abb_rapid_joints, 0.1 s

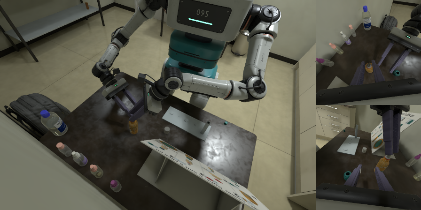R joints 7 41 -13 96 -86 66 -79, 453 -172 67, 24 81 -54, 97 -20 13, 52. L joints 63 8 -71 84 -123 66 8, 523 -137 142, 27 -51 -82, -88 -47 0, 27. Torso joints 365. Base. Camera 828 73 695, -58 -19 -79, -38 92 6
T_ROB_R: MoveAbsJ [6.8,41.2,-13.3,96.5,-86.3,66.2,-78.7], vmax, fine, tool0;
T_ROB_R: g_MoveTo 51.5;
T_ROB_L: MoveAbsJ [63.4,7.7,-70.9,83.8,-122.9,65.8,7.5], vmax, fine, tool0;
T_ROB_L: g_MoveTo 26.7;
Set_torso [365.1];
Set_base [0.0,0.0,0.0];

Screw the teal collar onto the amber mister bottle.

T_ROB_R: MoveAbsJ [14.4,45.1,-21.3,101.9,-94.8,72.8,-75.3], vmax, fine, tool0;
T_ROB_L: MoveAbsJ [62.5,11.7,-69.6,90.6,-123.9,65.2,10.0], vmax, fine, tool0;
T_ROB_L: g_MoveTo 66.7;
Set_base [-0.2,0.0,0.0];
